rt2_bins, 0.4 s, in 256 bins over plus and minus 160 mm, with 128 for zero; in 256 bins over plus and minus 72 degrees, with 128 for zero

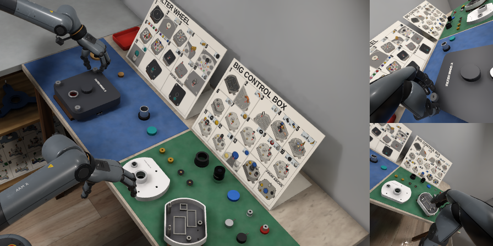R 465 -317 1095, 0 0 -100, 100 0 0, 96, tips 17 -13 122, 29 106 123, 6 107 125, -18 107 121. L 588 371 930, -1 0 -100, -88 48 1, 29, tips 17 -24 124, 26 -69 124, 6 -70 124, -13 -40 67. Base. Camera 291 -1117 2180, 30 64 -71, 93 -35 8

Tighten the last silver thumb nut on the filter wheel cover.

0 128 128 128 128 128 128 0 128 128 128 128 128 128 128 128 128 128 128 128 128 127 128 127 128 173 178 128 128 128 128 128 128 128 128 128 128 128 128 128 128 128
